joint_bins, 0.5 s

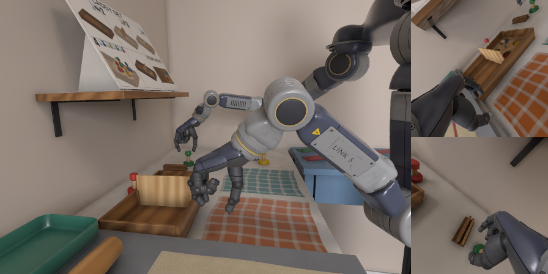R joints 40 61 -63 65 42 -63 16, 663 -280 894, 0 -1 -100, 100 1 0, 32, tips 15 14 124, 15 79 126, 6 43 74, -10 40 66, -21 39 59. L joints 11 9 8 119 23 -91 -29, 441 233 905, 10 -4 -99, -95 30 -10, 41, tips 15 -19 124, 23 -75 125, 6 -75 125, -10 -40 66, -22 -39 60. Torso joints 578. Base. Camera 359 670 1114, 22 -96 -17, -98 -22 -3

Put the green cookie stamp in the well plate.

136 135 136 101 148 139 94 84 128 128 128 128 128 128 128 128 128 128 128 128 128 128 128 128 128 128 128 128 128 128 110 128 128 128 128 128 128 128 128 128 128 128 128 128 128 128 128 128 128 128
